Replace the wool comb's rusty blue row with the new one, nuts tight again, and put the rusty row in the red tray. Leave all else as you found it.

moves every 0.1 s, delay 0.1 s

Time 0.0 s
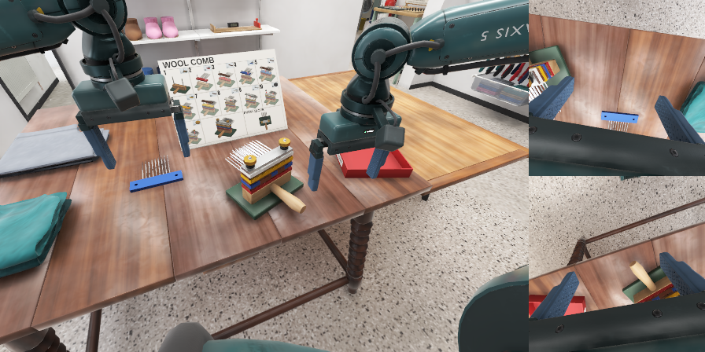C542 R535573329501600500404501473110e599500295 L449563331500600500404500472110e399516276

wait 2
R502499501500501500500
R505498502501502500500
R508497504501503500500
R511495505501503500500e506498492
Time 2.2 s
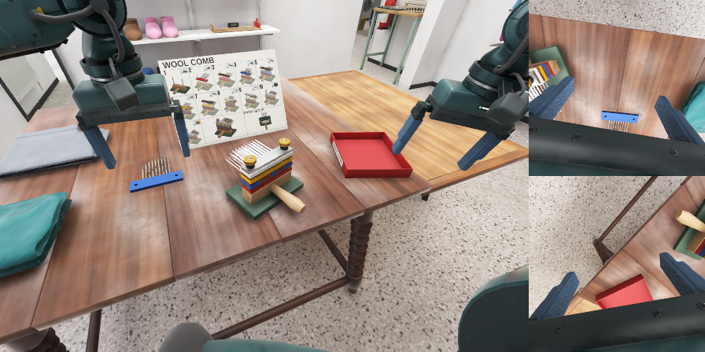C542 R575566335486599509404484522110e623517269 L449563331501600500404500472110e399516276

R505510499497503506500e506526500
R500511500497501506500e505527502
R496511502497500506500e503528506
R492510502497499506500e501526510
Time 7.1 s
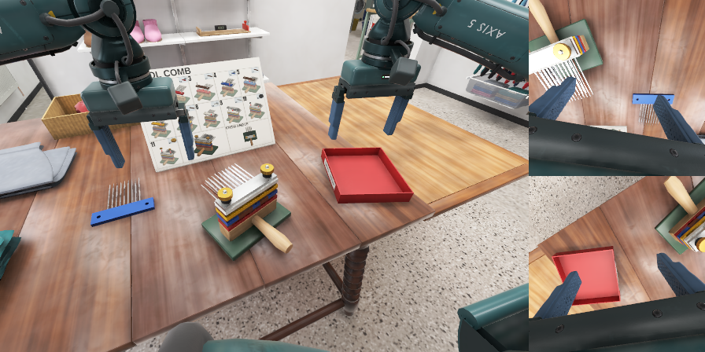C542 R545562351501600500401501487094e600527308 L454565332500600500400500491097e404518280

R479519537500500500466 L546518505500548500463
R478519536 L545517505500548500500
R484514527 L533512503500536500500
R491508517 L521508501501523500500
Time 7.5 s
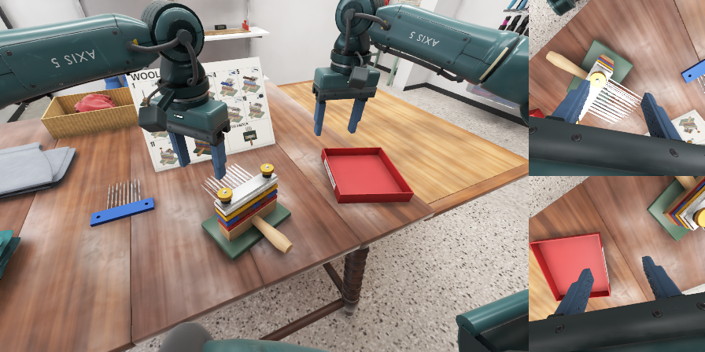C542 R537569364501600499401501487063e590528315 L472571334500600499414500552065e414522287

R496503508 L510504500501511500500
L503501500
hold
L500500500
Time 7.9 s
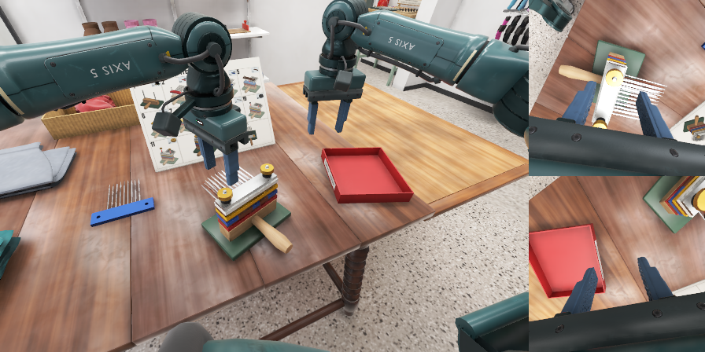C542 R534571369501600500401501487056e586529317 L478574334499600500427500569055e419524289

L500501500500500499491
L501505499500499499500
L501511497500498500500e499501500
L501519497
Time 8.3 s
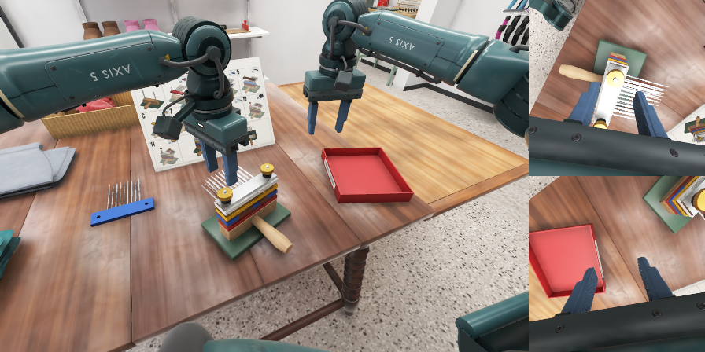C542 R534571369501600500401501487056e586529317 L479575334500600500427500568046e418524289

L501525498500498500500
L500524499
L500519500
L500512500
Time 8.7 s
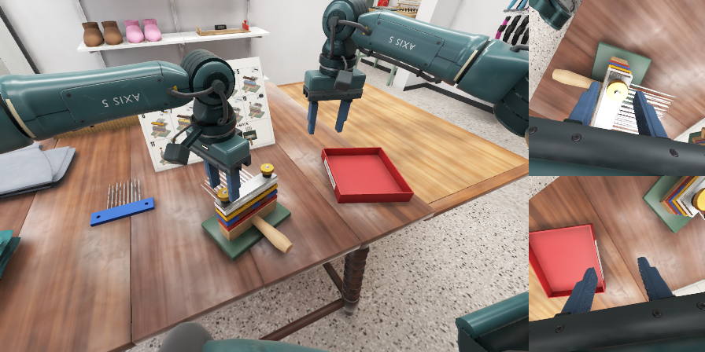C542 R534571369501600500401501487056e586529317 L479586333500600500425500566046e418529289

L500506500500500500460
L500503500500500500460
L500502500500500500460
L500501500500500500465
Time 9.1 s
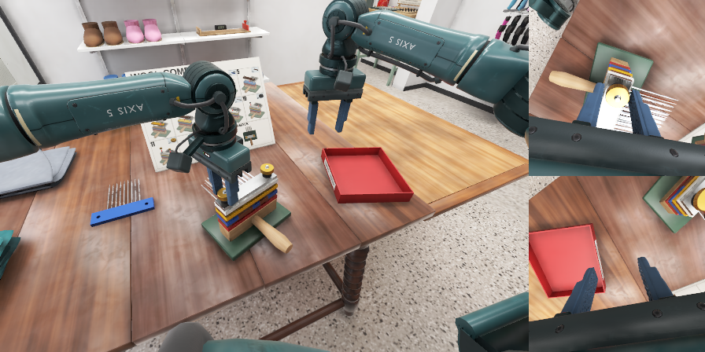C542 R534571369501600500401501487056e586529317 L479588333500600500425500566029e417530289

hold
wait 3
L501500499500476500500
L500500499500451500500
L500500499500442500500
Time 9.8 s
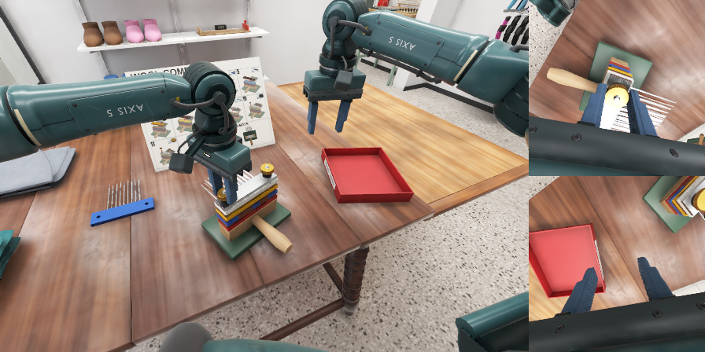C542 R534571369501600500401501487056e586529317 L478588333500600500411500545029e418529289

L500500499500442500500
L500500499500442500500e501493499
L500501499500441500500
L500501499500441499500
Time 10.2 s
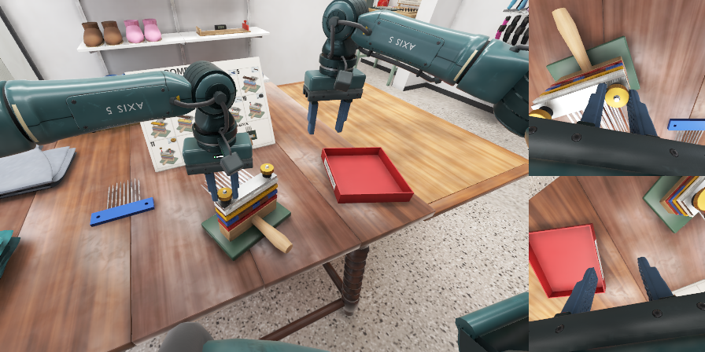C542 R534571369501600500401501487056e586529317 L478588332500600500404500471029e418527289

L500501499500441499500
L500501499500442500500
L500501499500442500500e501490498
L499500499500441500500
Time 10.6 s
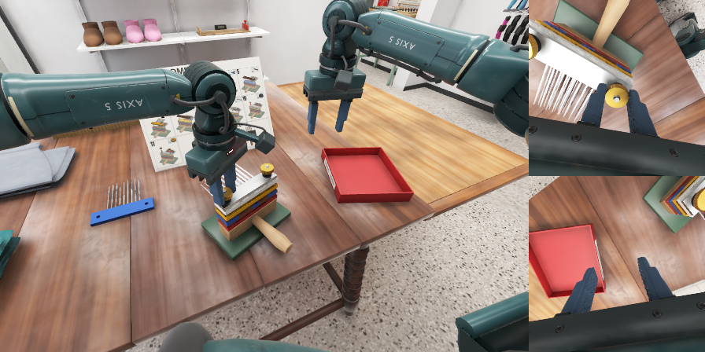C542 R534571369501600500401501487056e586529317 L479588331500600500473500404029e419524289

L499500499500441500500
L499500499500442500500
L499500499500441500500
L499500499500441500500
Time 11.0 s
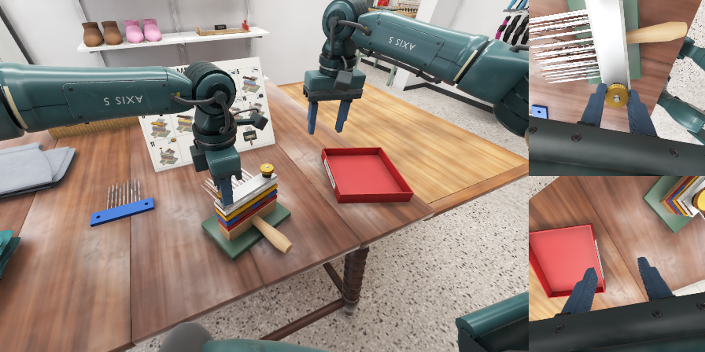C542 R534571369501600500401501487056e586529317 L479588331500600501558500418029e419521288

L499500499500441500500
L499501499500441500500e504489498
L500501499500441500500
L500501499500441500500
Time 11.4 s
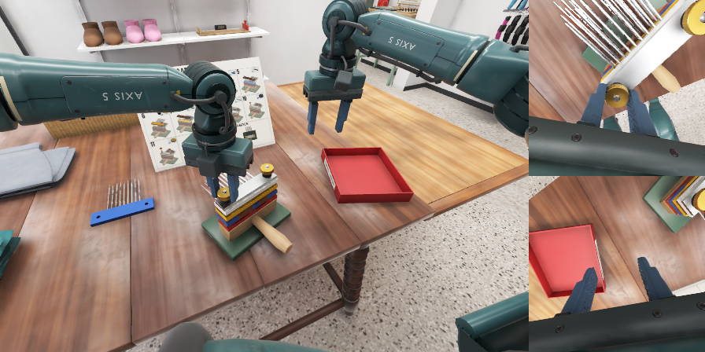C542 R534571369501600500401501487056e586529317 L480588332500600501600500493029e421517287

L500501499499441500500
L500501499500441500500
L501500499500441500500
L500500499500442500500e507487497
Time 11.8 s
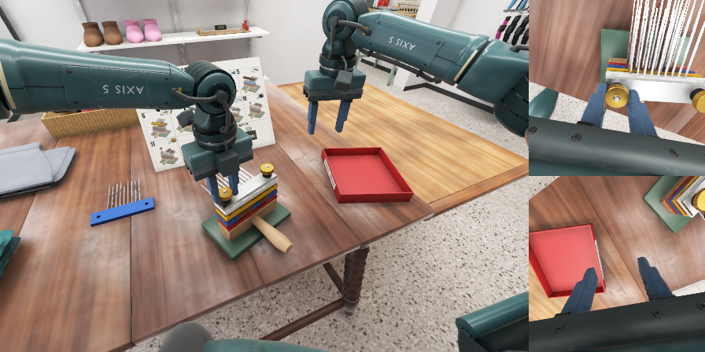C542 R534571369501600500401501487056e586529317 L480588333499600501575500566029e422513287

L500500498500442499500
L500501499500442499500
L501501499500449500515
L501501499500491500510
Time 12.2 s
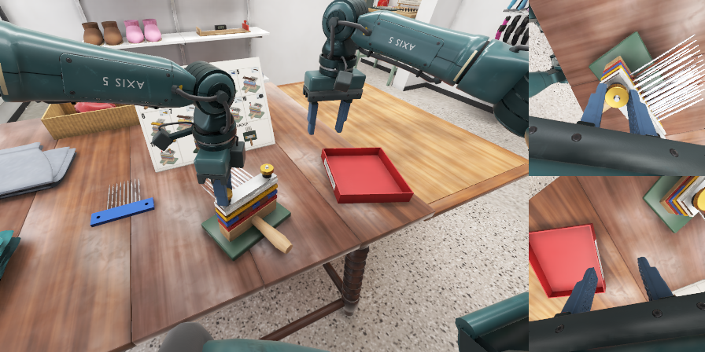C542 R534571369501600500401501487056e586529317 L480588333500600500496500600029e425508285

L500499500500535500500
L499499500500555500500
L499500500500558500500
L500500500500558500500
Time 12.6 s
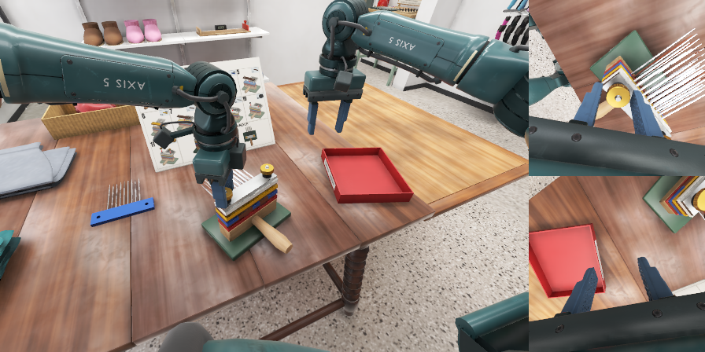C542 R534571369501600500401501487056e586529317 L480588333499600500536500593039e423512286

L500500501500558500500
L500500501500558500500e497508502
L500500500500558500500
L500500499500558500500
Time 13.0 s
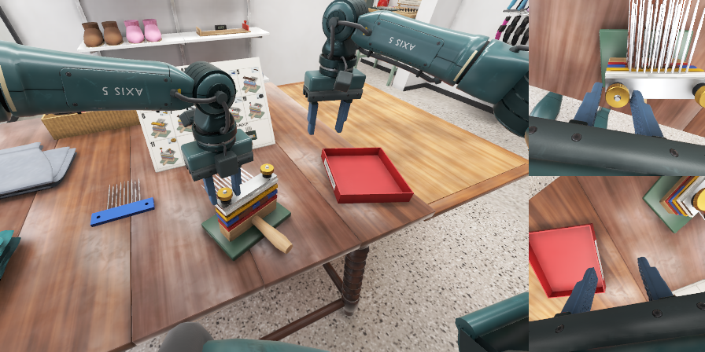C542 R534571369501600500401501487056e586529317 L480588332500600500595500532039e421516287

L500500500500558500500
L500500500500559500500
L500500500500558500500
L500500500500558500500
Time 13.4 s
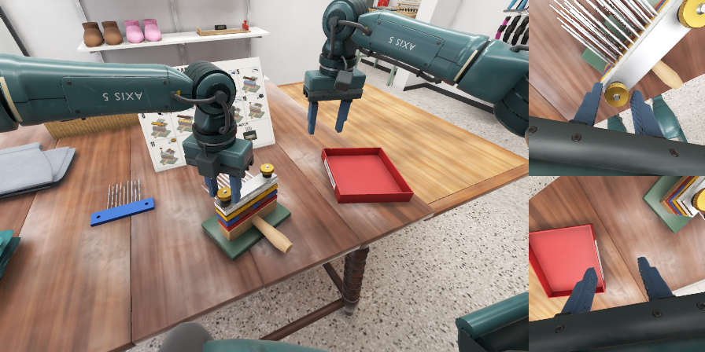C542 R534571369501600500401501487056e586529317 L480588331500600501589500455039e420519288

L500500501500557500500
L500501500500558500500e499505501
L500500500500559500500
L500500500500559500500
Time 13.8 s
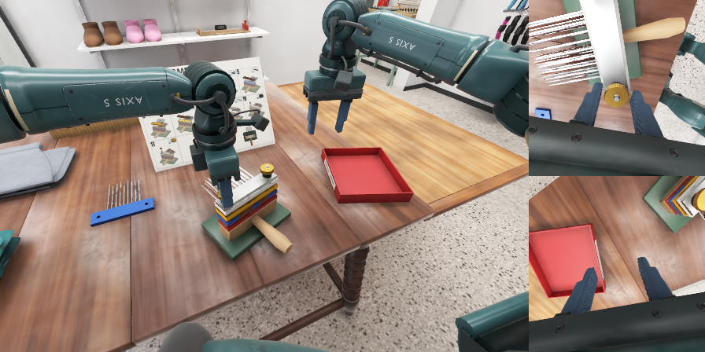C542 R534571369501600500401501487056e586529317 L479588331500600500512500401039e419523288

L500500500500558500500
L500500500500558500500
L500500500500558500500
L500500500500558500500
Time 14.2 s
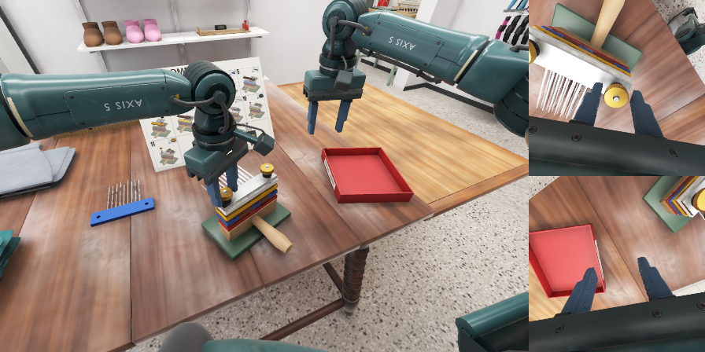C542 R534571369501600500401501487056e586529317 L478587331501600500438500421039e418526289

L500500500500558500500
L500500500500558500500e499503500
L500500500500559500500
L500500500500558500500
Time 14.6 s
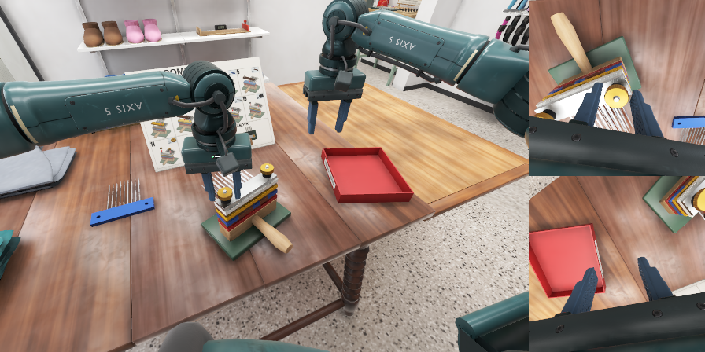C542 R534571369501600500401501487056e586529317 L478587333501600500400501510039e417529289

L500500500500550500461
L500500500500508501500
L500501500500465501500
L501501499500446500500
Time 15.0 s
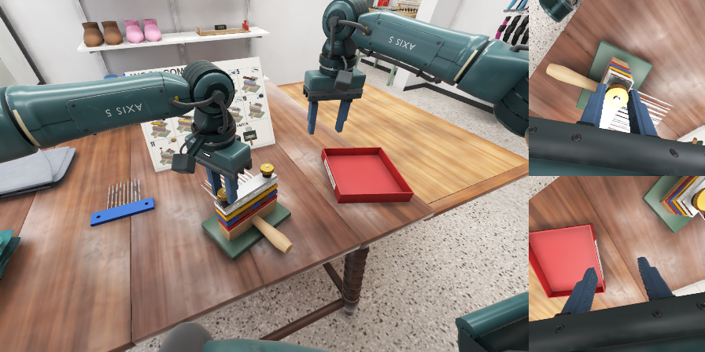C542 R534571369501600500401501487056e586529317 L478587333500600499415500552029e417530289

L500501500500442500500e501492499
L500501500500442500500
L500501500500442500500
L499501500500442500500
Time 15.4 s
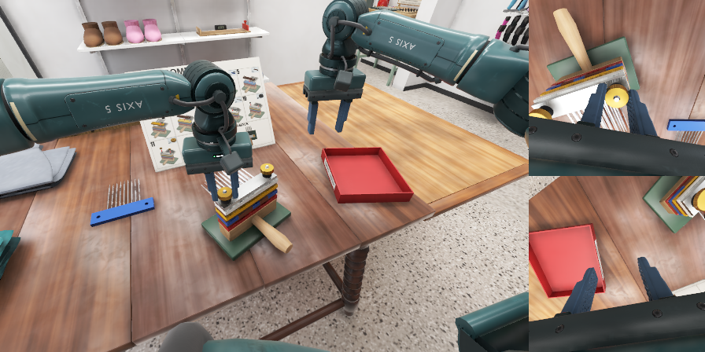C541 R534571369501600500401501487056e586529317 L478587332500600500405500470029e418527289

L499501500500442500500
L499501500500441500500
L499500500500441500500
L500500499500441500500e501491498
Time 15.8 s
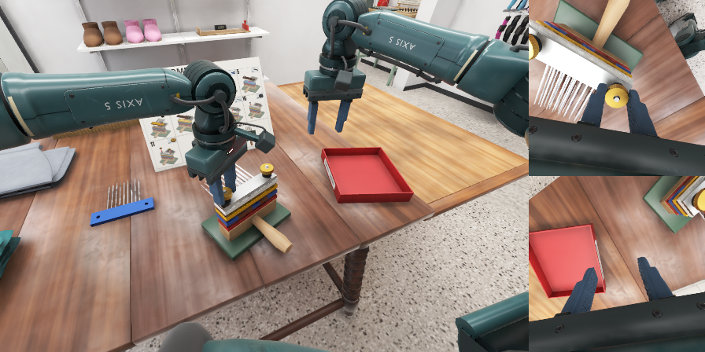C542 R534571369501600500401501487056e586529317 L479587331501600500474500404029e418525289

L500500499500442500500
L499500499500443500500
L499500499500441500500
L499500499500442500500
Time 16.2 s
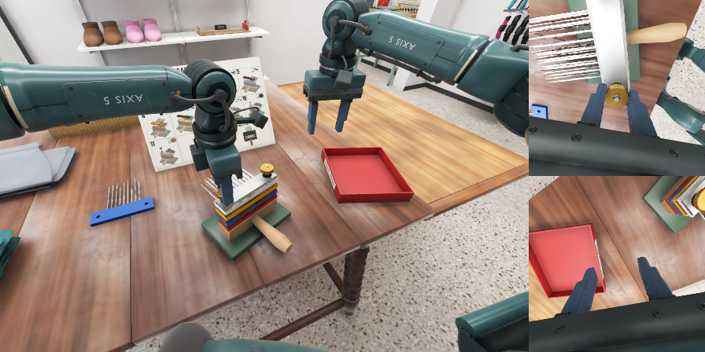C542 R534571369501600500401501487056e586529317 L480587331500600501558500419029e419521288

L499500498500442500500e503489498
L500500498500443500500
L500500498499442500500
L500500498499442500500
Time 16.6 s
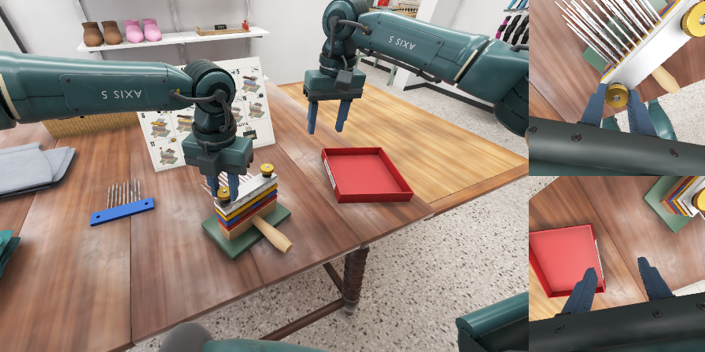C542 R534571369501600500401501487056e586529317 L480587332500600501599500483029e420518287

L501500498499443500500
L501500498500442500500
L501500498500442500500e506487497
L501500499500442499500
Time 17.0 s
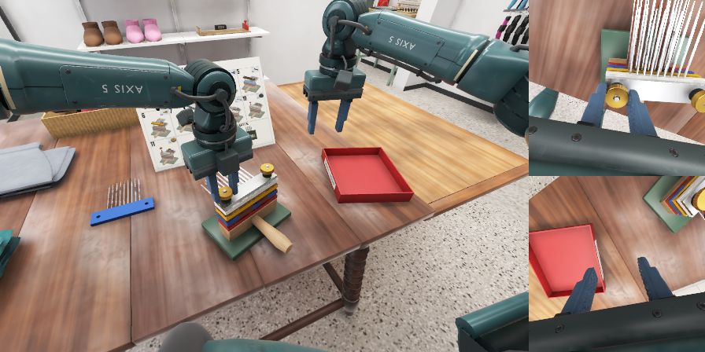C542 R534571369501600500401501487056e586529317 L480587333499600501575500566029e422514287

L501500499500443499500
L501500499500443500500
L501500499500446500500
L501500499500466500500
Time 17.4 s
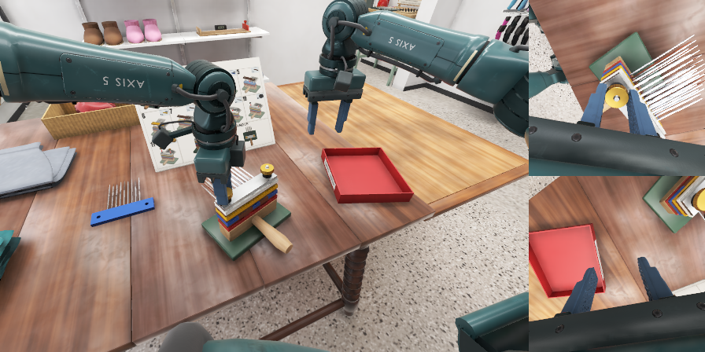C542 R534571369501600500401501487056e586529317 L480587334499600500497500600029e425509285

L501500500500488500500
hold
hold
L501500499500525500514
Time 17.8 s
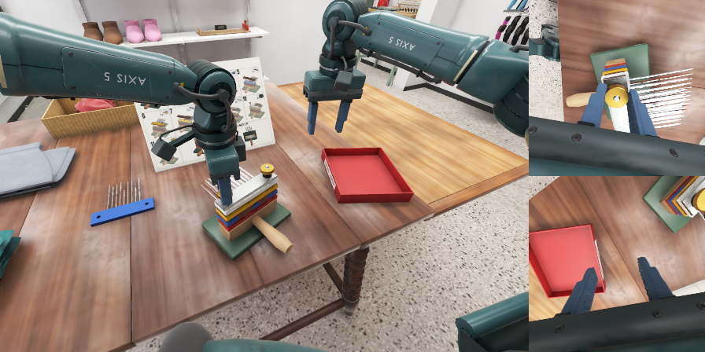C542 R534571369501600500401501487056e586529317 L479587334499600500466500594029e426507285

L501500499500550500510
L500500500500559500500
L499500500500559500500
L500500500500557500500e495509502
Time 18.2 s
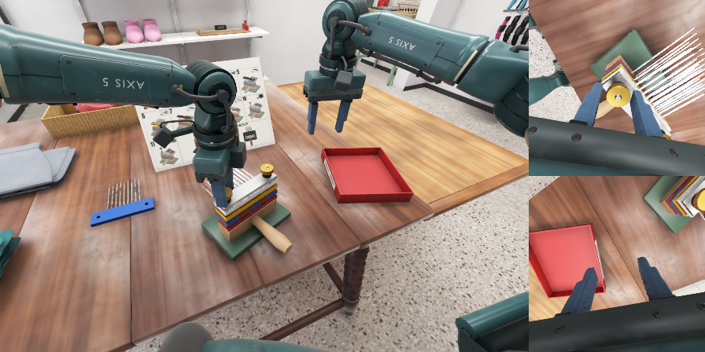C542 R534571369501600500401501487056e586529317 L480587333499600500536500593039e423512286

L500500500500558500500
L500500501500558500500
L500500501500558500500
L500500500500558500500
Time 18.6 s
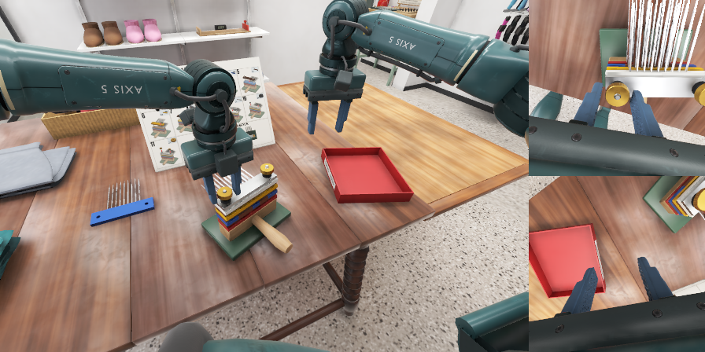C542 R534571369501600500401501487056e586529317 L480587332499600500591500541039e421515287

L500500500500558500500
L500500500500558500500
L500500501500558500500e498506501
L500500500500559500500
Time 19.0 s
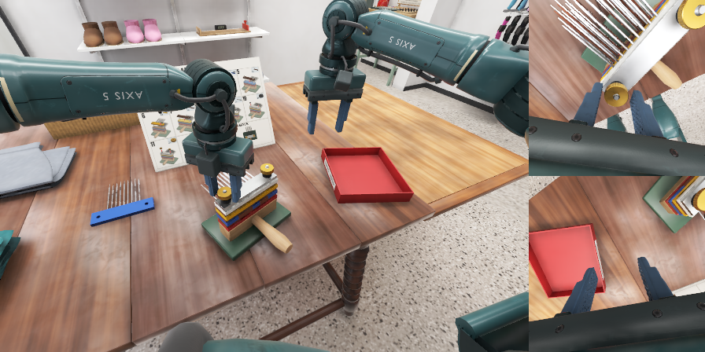C542 R534571369501600500401501487056e586529317 L480587331500600500584500446039e419520288

L500500500500558500500
L500501499500558500500
L500500499500558500500
L500500500500558500500
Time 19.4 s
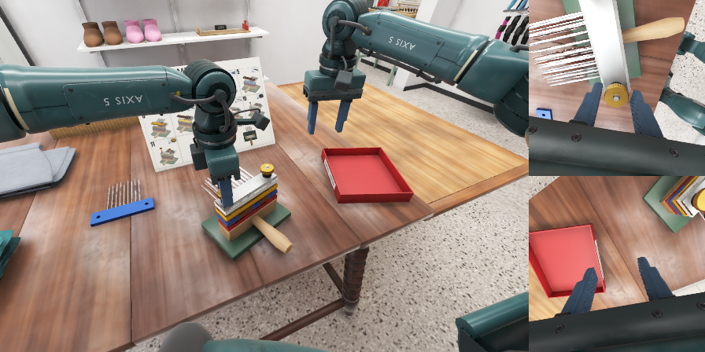C542 R534571369501600500401501487056e586529317 L479587331500600501522500402039e419523288

L500500500500557500500
L500500500500557500500e499502500
L500500501500559500500
L500500501500559500500
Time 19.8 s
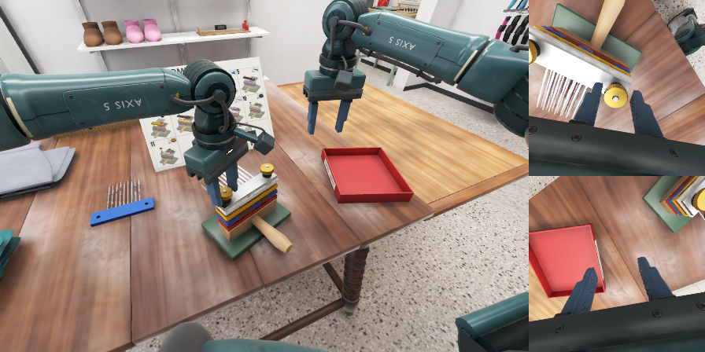C542 R534571369501600500401501487056e586529317 L478587332501600500430501429039e418526289

L500501500500558500500
L500500499500558500500
L500500500500558500500
L500500500500559500500
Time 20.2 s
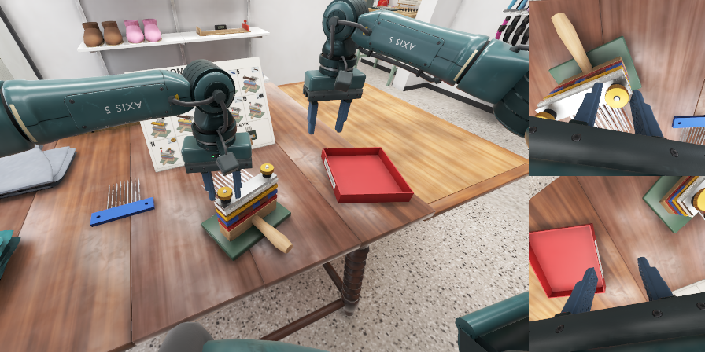C542 R534571369501600500401501487056e586529317 L478587332501600500400501498039e417528289

L500500500500550501461
L500500500500509501500
L501500500500465500500
L500500500500446500500e500494499
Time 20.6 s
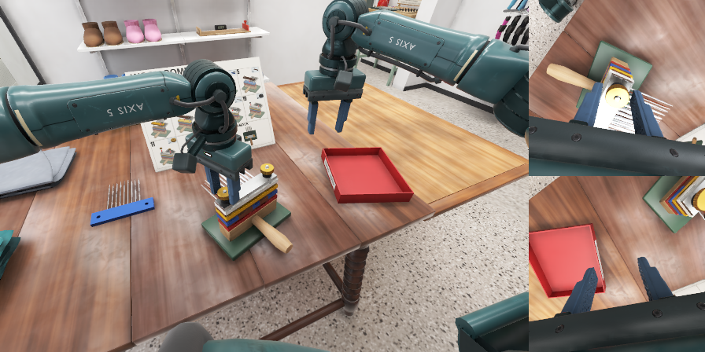C542 R534571369501600500401501487056e586529317 L478587333500600499411500545039e418530289

L500500500500442500500
L500500499500442500500
L500500499500442500500
L500500499500442500500e500491498
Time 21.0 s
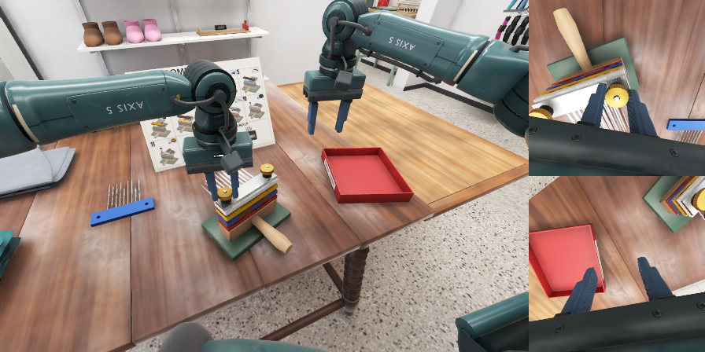C542 R534571369501600500401501487056e586529317 L478587332500600500409500460029e418528289

L500500499500442500500
L500500499500441500500
L500500499500441500500
L500500499500442500500
